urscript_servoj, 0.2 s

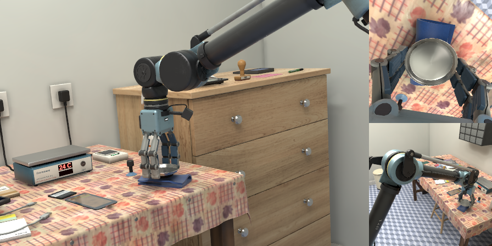R joints -58 34 114 0 89 -6, 667 668 42, 0 1 -100, -90 43 1, 87. Camera -581 508 373, 98 7 -17, 6 -100 -7
servoj([-1.0203, 0.5924, 1.9902, -0.0039, 1.5611, -0.1099])
rq_move(70)

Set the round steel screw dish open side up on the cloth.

servoj([-1.0197, 0.6001, 2.0064, -0.0044, 1.5634, -0.1103])
rq_move(90)
